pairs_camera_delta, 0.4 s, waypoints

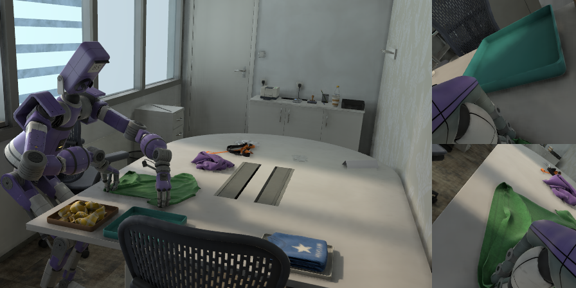R -511 213 2075, -5 96 26, 49 -20 85, 0, tips 14 39 126, 23 49 125, 4 51 125, -13 47 122. L -246 267 1927, -5 97 22, -22 -22 95, 0, tips 15 -38 125, 21 -50 125, 4 -50 127, -12 -47 122. Base. Camera 782, 6 -96 -26

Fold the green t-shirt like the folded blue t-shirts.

R: position x=+1 y=-7 z=+2 rotation rx=-0.1 ry=+0.0 rz=+0.1 thumb thumb_x=+4 thumb_y=+28 thumb_z=-12 index index_x=-4 index_y=-14 index_z=-6 middle middle_x=+1 middle_y=-7 middle_z=-4 ring ring_x=+0 ring_y=+0 ring_z=+0 | L: position x=+2 y=-14 z=+6 rotation rx=+0.0 ry=-0.5 rz=-0.1 thumb thumb_x=+3 thumb_y=-29 thumb_z=-12 index index_x=-1 index_y=+13 index_z=-6 middle middle_x=+1 middle_y=+9 middle_z=-5 ring ring_x=+0 ring_y=+0 ring_z=+0 | base forward=+0 left=+0 turn_left=+0.0
